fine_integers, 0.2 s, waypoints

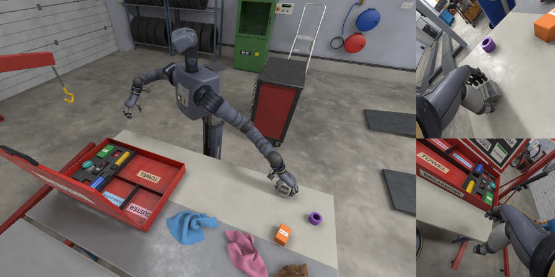R 365 -280 183, 0 0 -100, 92 39 0, 79, tips 15 -1 124, 21 94 126, 4 94 125, -13 95 122, -27 93 108. L -100 691 33, 0 0 -100, 39 -92 -1, 62, tips 15 -8 125, 21 -85 125, 4 -86 125, -13 -86 121, -27 -88 109. Base. Camera 607 938 982, -43 -60 -67, -82 58 1
36499,-27996,18326,-17356,-26159,19,7949,1488,-65,12447,2118,9357,12569,374,9411,12533,-1267,9458,12158,-2741,9343,10762,-10017,69141,3282,-30720,-6305,39,6218,1532,-824,12453,2069,-8509,12516,399,-8574,12535,-1264,-8599,12138,-2729,-8843,10913,0,0,0

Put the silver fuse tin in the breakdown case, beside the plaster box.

36506,-28003,18323,-17357,-26159,21,7961,1497,-45,12450,2113,9377,12566,379,9378,12533,-1263,9477,12157,-2790,9585,10653,-10013,69151,3299,-30719,-6303,38,5346,1532,-1223,12453,2069,-7909,12516,399,-8074,12535,-1265,-8099,12138,-2741,-8347,10912,6,3,-4
